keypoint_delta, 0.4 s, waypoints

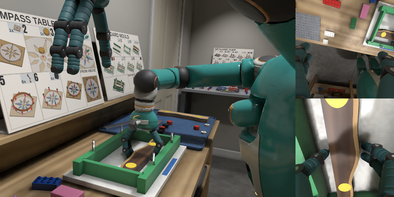R -3 319 713, -1 100 0, -93 -1 37, 62, tips 0 -40 145, 12 39 146, -12 39 146. L -93 19 393, 0 100 0, 20 0 98, 126, tips 0 75 145, 12 -74 147, -12 -74 147. Base. Camera 1218, 1 19 98, 100 -5 0

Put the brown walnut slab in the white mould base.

R499476501504499498496499500t500500500i500501500m500501500 L500500500 B500500500
